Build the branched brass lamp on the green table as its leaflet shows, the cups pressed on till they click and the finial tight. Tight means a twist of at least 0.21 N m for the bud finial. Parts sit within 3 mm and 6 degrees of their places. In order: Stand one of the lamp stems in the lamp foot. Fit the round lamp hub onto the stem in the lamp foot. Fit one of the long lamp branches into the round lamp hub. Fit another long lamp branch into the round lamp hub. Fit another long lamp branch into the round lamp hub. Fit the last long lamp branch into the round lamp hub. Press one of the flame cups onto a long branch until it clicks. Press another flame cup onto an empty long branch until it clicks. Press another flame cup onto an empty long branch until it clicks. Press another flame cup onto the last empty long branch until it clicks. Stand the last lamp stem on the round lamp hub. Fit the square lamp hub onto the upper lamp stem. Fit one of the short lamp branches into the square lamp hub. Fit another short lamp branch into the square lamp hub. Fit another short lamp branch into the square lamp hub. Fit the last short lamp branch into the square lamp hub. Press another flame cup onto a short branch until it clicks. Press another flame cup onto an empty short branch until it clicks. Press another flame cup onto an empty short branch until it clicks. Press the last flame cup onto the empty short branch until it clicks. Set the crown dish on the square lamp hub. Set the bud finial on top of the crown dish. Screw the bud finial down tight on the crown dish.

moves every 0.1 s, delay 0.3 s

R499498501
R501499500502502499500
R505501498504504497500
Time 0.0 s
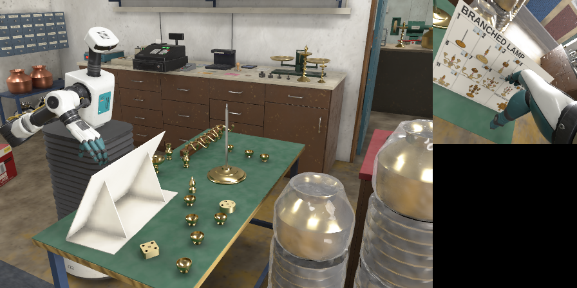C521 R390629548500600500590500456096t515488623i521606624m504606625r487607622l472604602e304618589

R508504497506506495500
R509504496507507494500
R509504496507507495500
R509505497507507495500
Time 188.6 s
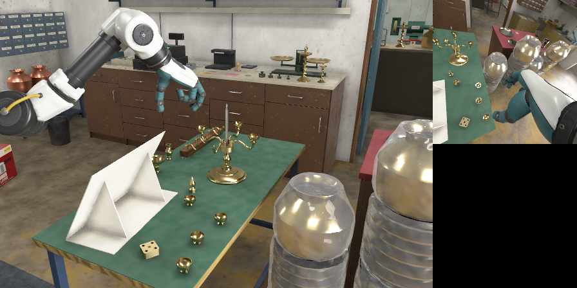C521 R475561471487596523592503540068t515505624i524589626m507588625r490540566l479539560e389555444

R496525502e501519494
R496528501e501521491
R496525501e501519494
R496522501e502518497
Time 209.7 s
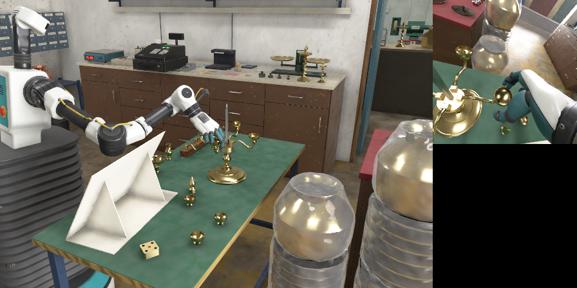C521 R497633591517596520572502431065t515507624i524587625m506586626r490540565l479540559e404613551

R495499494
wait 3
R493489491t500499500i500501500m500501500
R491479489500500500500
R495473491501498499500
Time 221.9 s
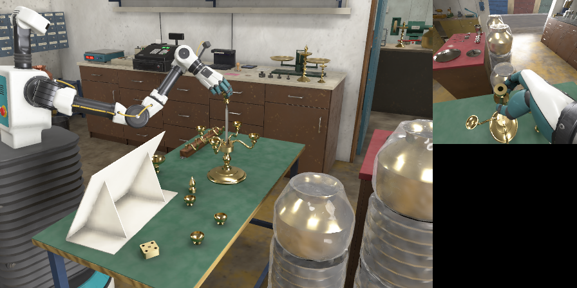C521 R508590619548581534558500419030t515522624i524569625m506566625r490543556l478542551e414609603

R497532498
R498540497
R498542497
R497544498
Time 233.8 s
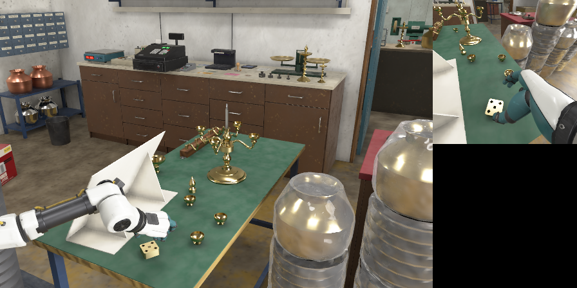C521 R451662481478583551592500539074t515502624i524591625m506591625r490540566l479539559e357622428

R496502500499499500500
hold
hold
hold
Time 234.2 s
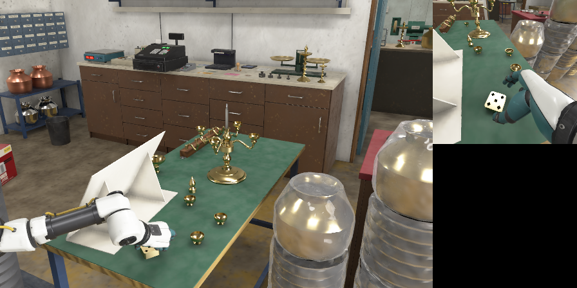C521 R449671482473583548587500549074t515502624i524591625m506591625r490540566l479539559e359627434

hold
R498499498
R499499498
R498499499
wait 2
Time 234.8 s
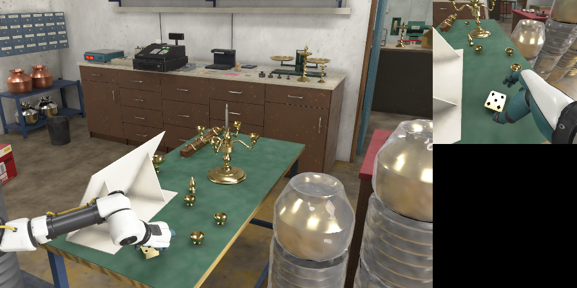C521 R449671482473584548587500549074t515502624i524591625m506591625r490540566l479539559e359627435

hold
R493509501500501499500
R488519504499502499500
R488521507
R492515507
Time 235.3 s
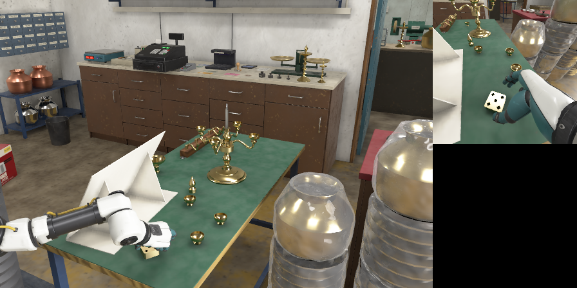C521 R449671482473584548587500549074t515502624i524591625m506591625r490540566l479539559e359627435

R495508504
hold
hold
R497500499t500506500i500494500m500495500
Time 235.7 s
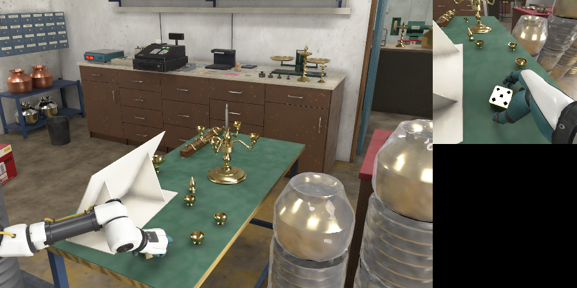C521 R446679485474584548588500548074t515502624i524591625m506591625r490540566l479539559e356631435

hold
hold
Rt500505500i500495500m500495500
Rt500505500i500495500m500495500
Ri500495500m500495500
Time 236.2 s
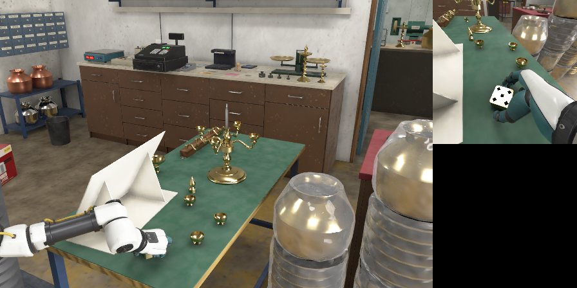C521 R446679485474584548588500548065t515507624i524586625m506588625r490540566l479539559e356632436

Rt500504500i500495500m500495500
Rt500504500i500495500m499495500
Rt500504500i500495500m499495500
Rt500504500i499500500m499495500
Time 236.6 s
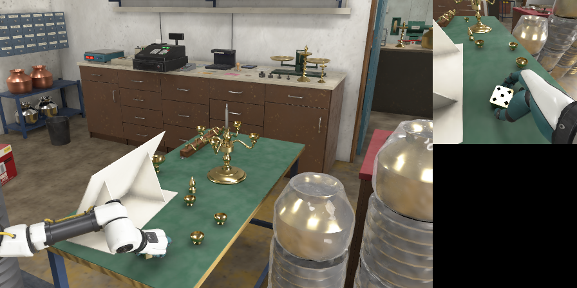C521 R446679485474584548588500548056t515512624i524581625m507585625r490540566l479539559e356632436

Rt500504500i500501500m500495500
Rt500499500m500495500
Rm500495500
Rm500499500
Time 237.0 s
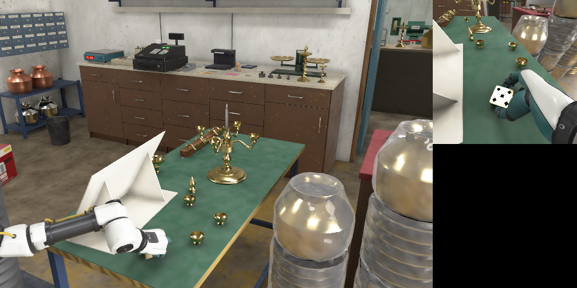C521 R446679485474584548588500548049t515515624i524578625m506580625r490540566l479539559e356632436

Rt501508499i499496499m499497499r500500499l500500499
Rt501517497i499492499m499493498r500500497l500500498
Rt502523496i499489499m499490498l501500497
Rr500500497
Ri499489499m500489498r500500497l501501497
Ri499489498r500500497
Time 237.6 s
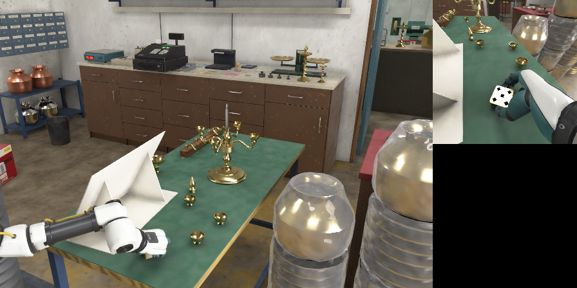C521 R446679485474584548588500548045t515518624i523577625m506578625r490540564l479539558e356632436

Rt501521496r500500497l500500498
Rr500500497l500500498
R497498499
R497491499r500501497l500501498
R497482499
R499475498500502499500
